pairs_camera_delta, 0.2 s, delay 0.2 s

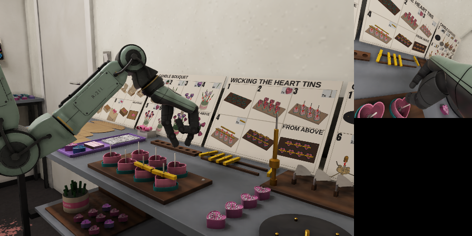R 13 63 858, 6 98 20, 99 -8 11, 5, tips 19 39 149, 21 73 151, 8 52 89, -13 48 80. Base. Camera 329, 0 -98 -19

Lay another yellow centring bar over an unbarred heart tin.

position x=+48 y=-4 z=+26 rotation rx=-0.3 ry=+16.4 rz=+2.5 thumb thumb_x=+0 thumb_y=+0 thumb_z=+0 index index_x=+0 index_y=+0 index_z=+0 middle middle_x=+0 middle_y=+0 middle_z=+0 ring ring_x=+0 ring_y=+0 ring_z=+0 | base forward=+0 left=+0 turn_left=+0.0
